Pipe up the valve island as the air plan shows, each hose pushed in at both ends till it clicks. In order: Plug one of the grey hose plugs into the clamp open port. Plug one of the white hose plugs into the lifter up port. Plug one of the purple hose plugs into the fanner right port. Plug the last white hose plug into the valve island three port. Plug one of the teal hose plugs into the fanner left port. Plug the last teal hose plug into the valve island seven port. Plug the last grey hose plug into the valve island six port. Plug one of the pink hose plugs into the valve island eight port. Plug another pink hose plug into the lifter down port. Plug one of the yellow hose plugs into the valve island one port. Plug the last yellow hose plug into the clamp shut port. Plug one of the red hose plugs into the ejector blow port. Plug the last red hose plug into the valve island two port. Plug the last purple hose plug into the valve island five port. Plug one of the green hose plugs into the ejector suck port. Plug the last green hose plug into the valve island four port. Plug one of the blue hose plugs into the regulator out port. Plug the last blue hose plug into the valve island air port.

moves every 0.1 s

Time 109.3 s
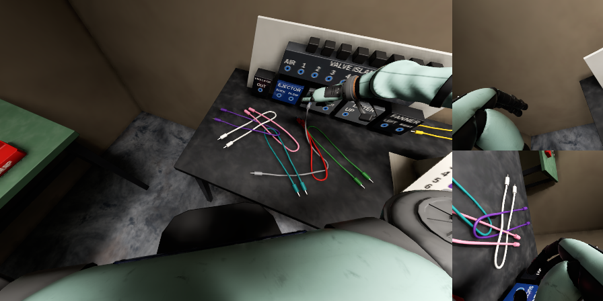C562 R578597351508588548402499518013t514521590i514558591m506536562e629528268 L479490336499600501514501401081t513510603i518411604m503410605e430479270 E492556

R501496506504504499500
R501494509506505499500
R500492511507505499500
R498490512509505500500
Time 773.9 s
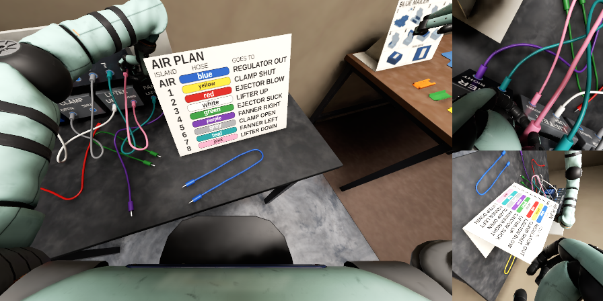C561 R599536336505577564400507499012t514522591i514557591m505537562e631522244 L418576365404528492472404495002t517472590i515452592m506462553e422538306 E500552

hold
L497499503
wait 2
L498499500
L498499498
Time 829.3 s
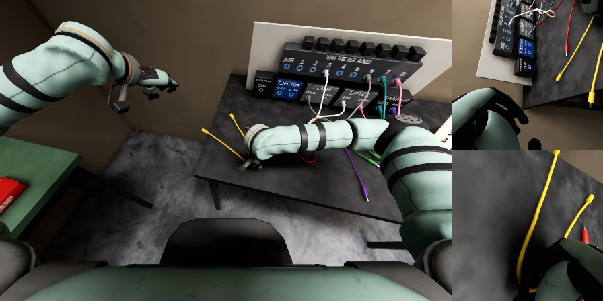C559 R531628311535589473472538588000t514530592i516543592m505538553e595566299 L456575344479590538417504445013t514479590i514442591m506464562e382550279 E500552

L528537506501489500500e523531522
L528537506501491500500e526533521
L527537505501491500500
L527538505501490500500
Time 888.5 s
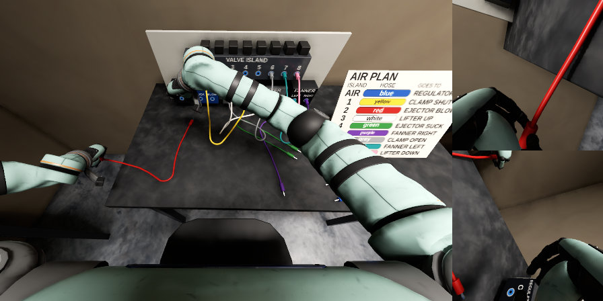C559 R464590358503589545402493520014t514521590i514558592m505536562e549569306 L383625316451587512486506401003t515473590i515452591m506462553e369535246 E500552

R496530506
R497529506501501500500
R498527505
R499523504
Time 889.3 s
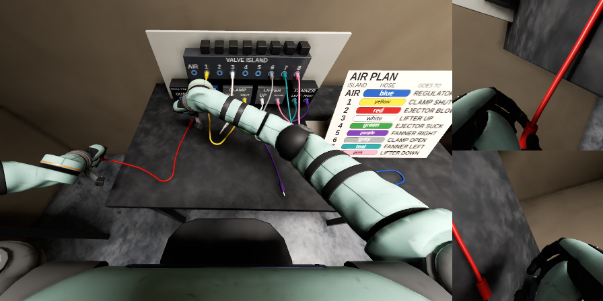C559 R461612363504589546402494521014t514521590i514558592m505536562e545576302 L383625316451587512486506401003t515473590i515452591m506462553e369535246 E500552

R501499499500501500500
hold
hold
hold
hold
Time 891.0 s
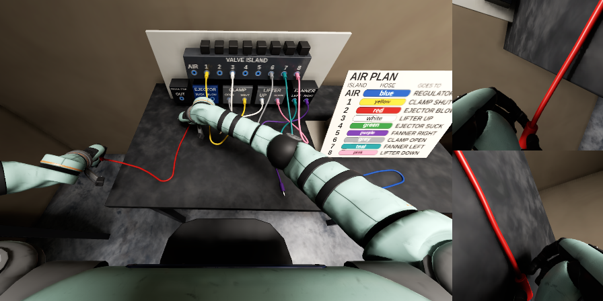C559 R461629365505590543404493526014t514521590i514558592m505536562e540581298 L383625316451587512486506401003t515473590i515452591m506462553e369535246 E500552

hold
hold
hold
R502498499
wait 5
R501499499
R501500499
hold
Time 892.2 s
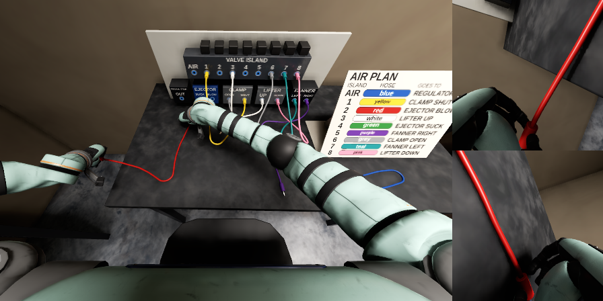C559 R461630366505590543404493526014t514521590i514558592m505536562e539581298 L383625316451587512486506401003t515473590i515452591m506462553e369535246 E500552

R502500498
hold
R501500499
hold
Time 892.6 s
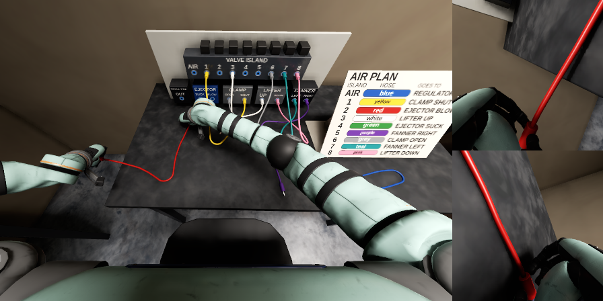C559 R461631366505590543404493526014t514521590i514558592m505536562e539581298 L383625316451587512486506401003t515473590i515452591m506462553e369535246 E500552

R501499498
Rt500500501
R502499499
hold
R501498499
Rt501499501
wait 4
Rt501505500i501495500
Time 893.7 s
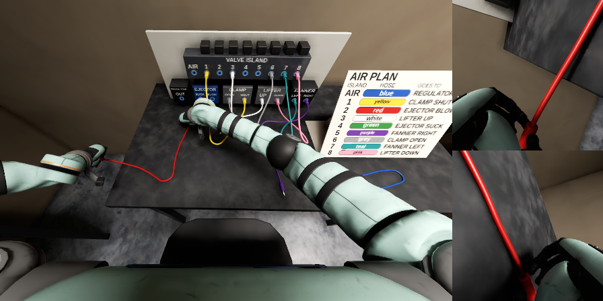C559 R461630366505590543404493526013t514521590i514558592m505536562e539581298 L383625316451587512486506401003t515473590i515452591m506462553e369535246 E500552

Ri500495500
Ri500495500
Rt500502500i500495500
Rt500501500i501495500
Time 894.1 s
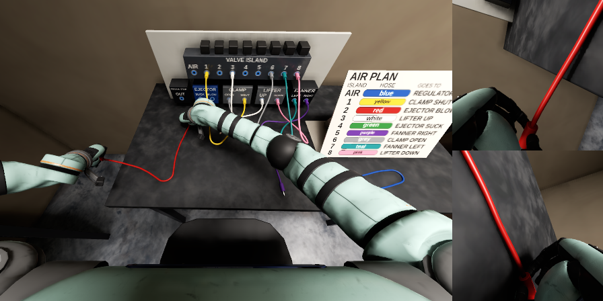C559 R461630366505590543404493526005t515526590i515551592m505536562e539581298 L383625316451587512486506401003t515473590i515452591m506462553e369535246 E500552

Rt500501500i501495500
Rt500500499i500497498
Rt501507496i502492495m500500498
Rt502513493i503488492m500500497
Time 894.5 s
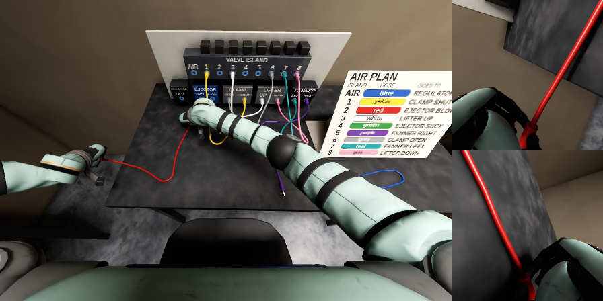C559 R462631365505590543404493526003t515527589i516548591m505536561e539581298 L383625316451587512486506401003t515473590i515452591m506462553e369535246 E500552

Rt501511495i502491494
Rt500505499i501495498m500500497
hold
Rm500500497
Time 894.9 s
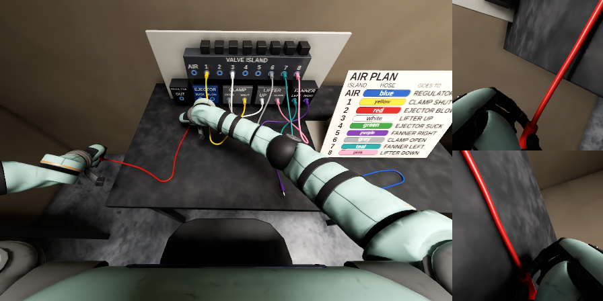C559 R462631365505590543404493526003t515527590i515548591m506537558e539581298 L383625316451587512486506401003t515473590i515452591m506462553e369535246 E500552

Rt501505498
Rt501508497i501492497m500500497
hold
hold
Rm500501498
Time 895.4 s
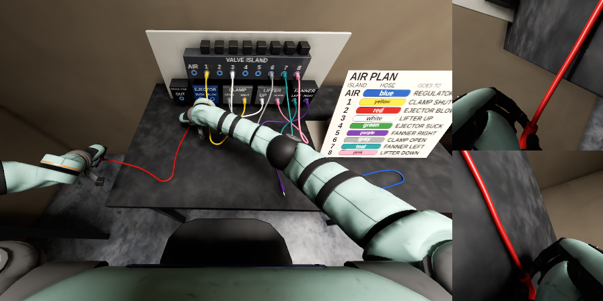C559 R461630366505590543404493526003t515527590i515548592m506537554e539581298 L383625316451587512486506401003t515473590i515452591m506462553e369535246 E500552

hold
hold
R501496499501500500500 L502497500500500501500
R501493498 L503495501500501502500
R500491498501500500500 L505492504501503504500
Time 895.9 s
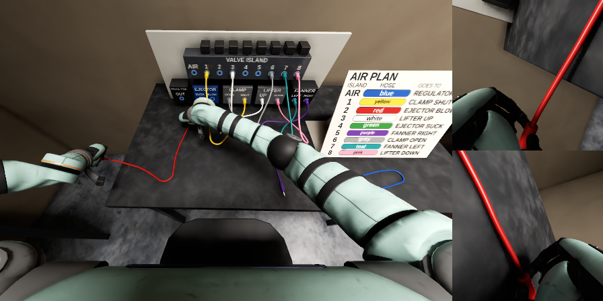C559 R462629365505590544404493526003t515527590i515548592m506538553e540581298 L384624317450585513485506401003t515473590i515452591m506462553e369535246 E500552

R500490498502500500500 L508489507502505505500
R499492497 L512487509504508507500
R500495497 L515484511505511509500t500494497
R500496498 L515483513505511509500
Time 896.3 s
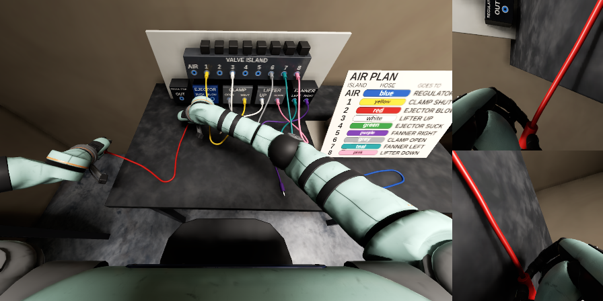C559 R461627365505589546404493525003t515527590i515548592m506538553e541581298 L389618322443578525471509405003t514473590i515452591m506462553e369536247 E500552

R500497498500499500500 L516484513505511509500
R499498498 L516483514505511509500
R500498499501500500500 L517483514505511509500
R501497499 L517483513504511509500
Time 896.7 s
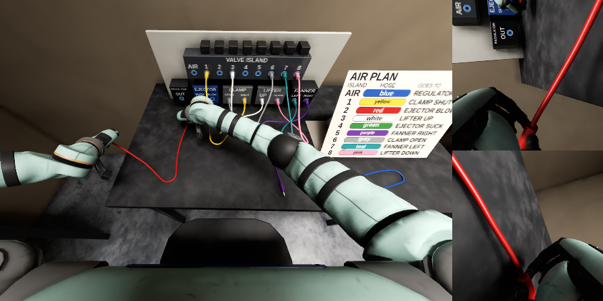C559 R460626365505589546403493525003t515527590i515548592m506538553e540581298 L396611329438567540454510412003t514473590i515452591m506462553e370537250 E500552

R501497498 L517483513504512509500
R501497498500499500500 L518482513505512509500
L518481512505511509500t500493497
R501497498501499500500 L517479512506511508500
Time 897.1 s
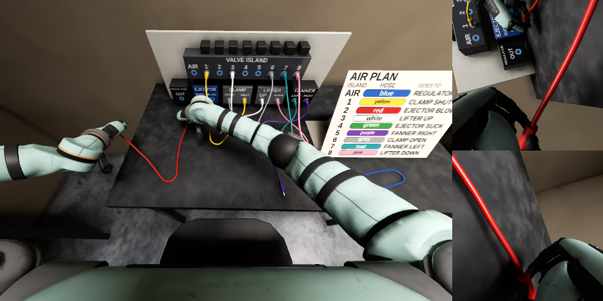C559 R460626365505588546403493524003t515527590i515548592m506538553e540581298 L403603336438555555438508422003t514473590i515452591m506462553e370538252 E500552

R501496498 L517478512507511507500
R501496498 L517477512508511506500
R501495498501500499500 L517475513509510506500
R501494498501499499500 L517474513509510506500
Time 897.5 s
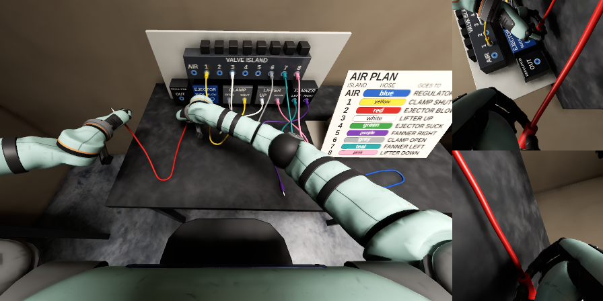C559 R460625365505588548403494523003t515527590i515548592m506538553e541580299 L410592343443542571425510434003t513473590i515452591m506462553e371537254 E500552

R501494498 L517474512509510505500
R502494498 L517473511509510505500
R502493498501499499500 L516473511508510505500
R502492498 L516473510508510505500t502492497i502508495e502494504
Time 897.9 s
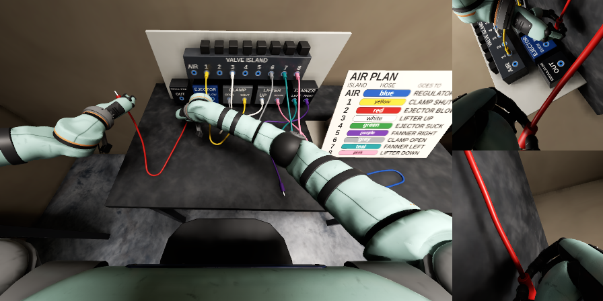C559 R460623364505587548402494521003t515527590i515548592m506538553e541580299 L417581349452528583416511448003t513473590i515452591m506462553e371536255 E500552

R502492498 L516471509508510505500t502490496i502510494
R502491498501500500500 L515471508508509505500t502491496i502509495
R502491498501499500500 L515471507509509505500t501493497i501507496
R501490499 L515470506508510505500t501491496i501509495
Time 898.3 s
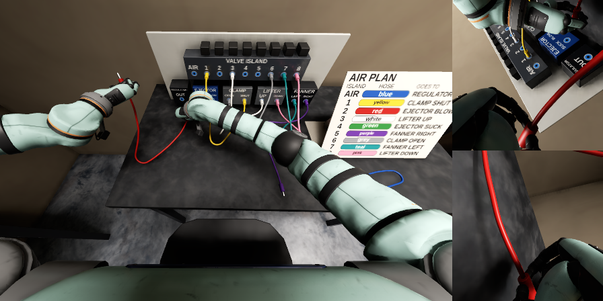C559 R461620364505587549402494520003t515527590i515548592m506538553e543579300 L424569353463513592408510462003t514473590i516452591m506462553e372534256 E500552

R501488498500499499500 L515469505507510504500t502489495i502510494
R502483498499498498500 L514468503506509502500t502490496i502509495
R503477499499498499500 L512467502505507501500t502492497i502508496m500500499
R504473499498498499500 L510466502504507500500t501494498i501506497
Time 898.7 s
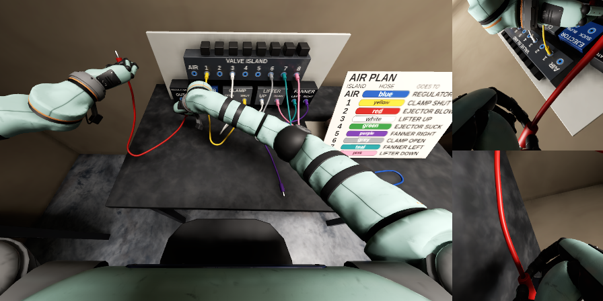C559 R461612364506587548402496518003t515527590i515548592m506538553e543576301 L430555355475505597404510475003t514473590i517452591m506462552e372531255 E500552

R504471499498498499500 L510466502503507500500
R504468499499498499500 L510465502503507500500
R506466499499498499500 L510466501504507500500
R507466499498498499500 L511466501504507500500
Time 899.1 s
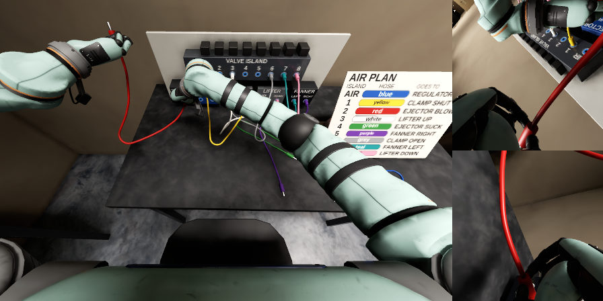C559 R463598364506588546401498515003t515527590i515548592m506538553e545570304 L434540357486500599402511486003t514473590i516452591m506462552e372528254 E500552

R507465499498498499500 L512466501504507500500
R508466498498498499500 L514468501504508501500
R511470498498497498500 L517470501504508501500t502493497m500500501
R516478500498497498500 L522474501504507500500
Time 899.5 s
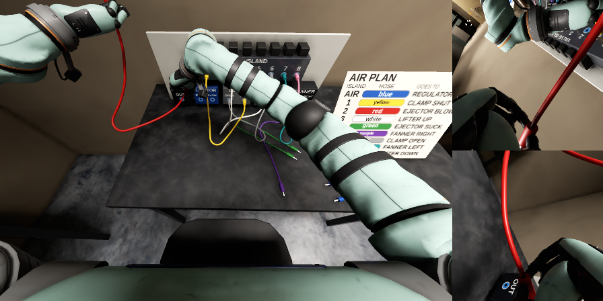C559 R467585364506590544401501511003t515527590i515548592m506538553e547563307 L441527358497494600401510498003t514473590i516452591m506462552e373527256 E500552

R521484501499497498500 L529480501503507500500
R528490503499497498500 L532485501502505500500e510492520
R532494505499498499500 L533489501502503500500
R534495506500498499500t502509496i502491494 L533492500
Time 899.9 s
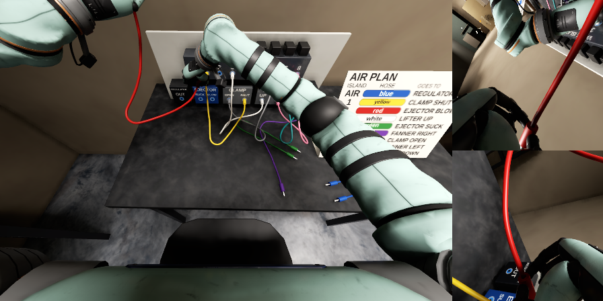C559 R479581366506590543400503507003t515527590i515548592m506538553e555561308 L454521359504491600401510505003t514473590i516452591m506462553e377523264 E500552

R533496508500498498500t502507497i502492495 L532494500501502500500
R530500512500498499500t501507497 L530498502
R526505516500498499500i501493496 L526503504500502500500
R520509517500498499500 L520506505
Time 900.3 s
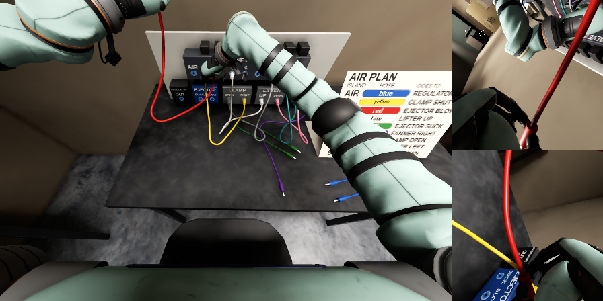C559 R491583373506590544400505503003t516527590i515548592m506538553e563562308 L466522361507491599401510508003t515473590i516452591m506462553e382521273 E500552

R514510517500498500500 L515508505500501500500
R509508513t501509496i502491495 L510506504
R506505508t501511495i502490494 L507504502
R503502503t501510496i502490495 L504502500
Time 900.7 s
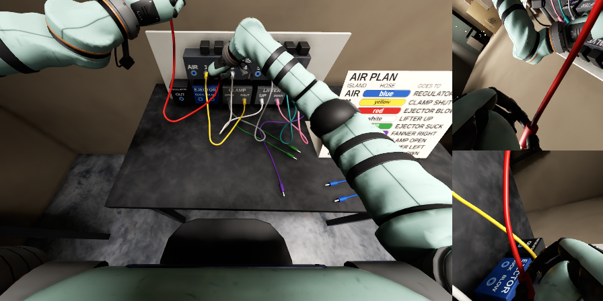C559 R495587378505590543400505502003t516527590i515548592m506538553e562563308 L470525363507491599401510508003t515473590i516452591m506462553e385523277 E500552

R501499499t500507497i501493496
hold
hold
hold
